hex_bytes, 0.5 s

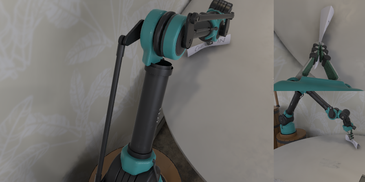R 173 1016 956, -9 96 28, 28 30 -91, 1. Camera 1810, -13 81 57, 99 16 0

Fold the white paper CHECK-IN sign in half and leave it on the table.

804861849C287FE807FF1
